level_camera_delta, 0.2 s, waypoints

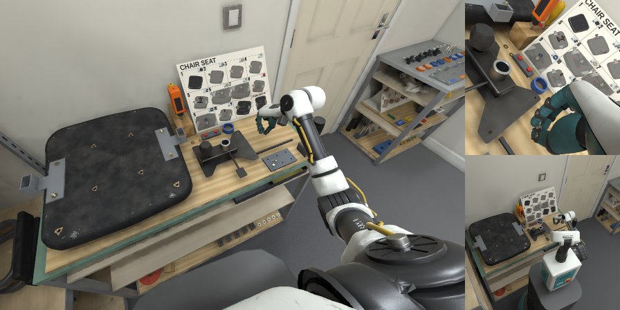R 123 531 549, -6 100 5, -76 -7 64, 1, tips 15 38 125, 24 53 126, 7 56 125, -10 42 59, -22 41 54. Base. Head -20 50. Camera 677, 0 78 63, 100 0 0

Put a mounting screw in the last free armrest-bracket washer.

R466487526500492500499t500506498i499498499m500496498r500500500l500500500 B500500500
